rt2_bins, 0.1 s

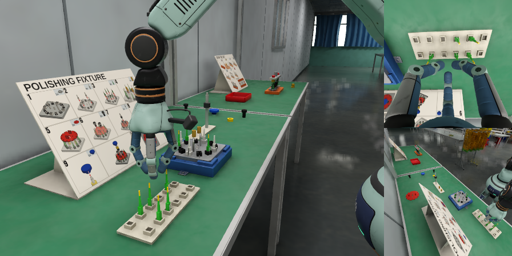R 475 175 90, 0 0 -100, 54 84 0, 18, tips 0 -16 147, 15 9 147, -14 9 146. Base. Camera 174 649 347, 39 -88 -29, -91 -41 0

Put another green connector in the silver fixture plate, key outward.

0 128 131 121 129 127 125 222 128 128 128 128 128 128 128 128 128 128 128 128
